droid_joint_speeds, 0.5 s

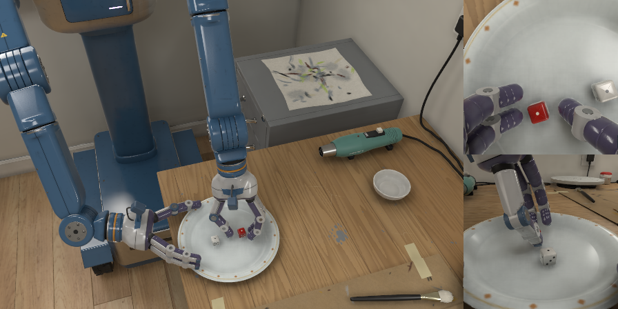R joints 81 -10 43 104 -67 -59, 667 97 32, 26 96 -15, 97 -25 8, 126, tips 0 -75 145, 12 74 147, -12 74 147. L joints 114 -5 78 -1 -13 75, 687 193 24, 36 1 -93, -33 -93 -13, 29, tips 0 24 145, 12 -23 146, -12 -23 146. Torso joints 680. Camera 1182 30 823, -65 19 -73, 28 96 0

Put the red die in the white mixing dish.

[0.00, 0.00, 0.00, 0.00, 0.00, 0.00, 0.00, 0.000, 0.000, 0.000, 0.000, 0.000, 0.000, 0.000, 0.000, 0.000, 0.00, 0.00, 0.00, 0.00, 0.00, 0.00, 0.90, 0.000, -0.019, 0.000, 0.000, 0.020, 0.000, 0.000, 0.020, 0.000, 0.000]
